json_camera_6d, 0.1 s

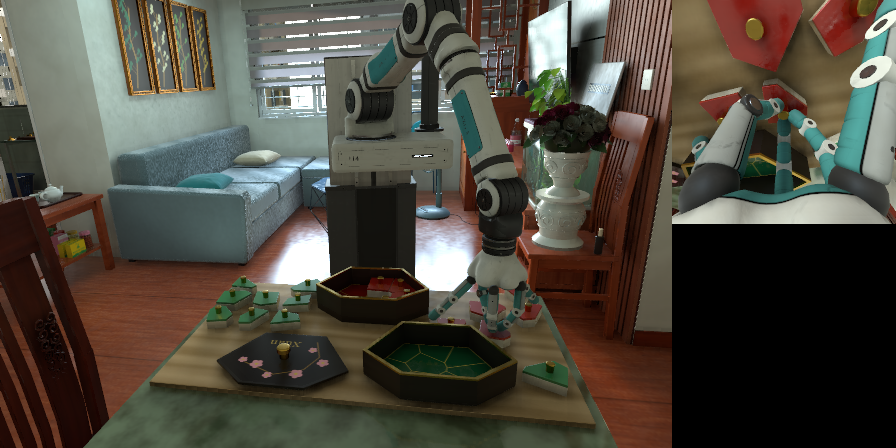R 308 190 872, 5 95 31, 20 29 -93, 12, tips 0 -14 147, 112 -36 130, 8 11 147, -8 12 147, -110 -36 132. Base. Camera 514, -5 -95 -31
{"arm": {"position": [0.308, 0.190, 0.872], "rotation": [0.979, -0.109, 0.175, 0.200, 0.294, -0.935], "gripper": 0.012, "thumb": [0.000, -0.014, 0.147], "index": [0.112, -0.036, 0.130], "middle": [0.008, 0.011, 0.147], "ring": [-0.008, 0.012, 0.147], "little": [-0.110, -0.036, 0.132]}, "base": [0.000, 0.000, 0.000]}

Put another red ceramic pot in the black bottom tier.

{"arm": {"position": [0.308, 0.186, 0.870], "rotation": [0.979, -0.109, 0.175, 0.200, 0.294, -0.935], "gripper": 0.000, "thumb": [0.000, -0.012, 0.145], "index": [0.108, -0.035, 0.134], "middle": [0.005, 0.007, 0.145], "ring": [-0.006, 0.008, 0.145], "little": [-0.109, -0.035, 0.132]}, "base": [0.000, 0.000, 0.000]}
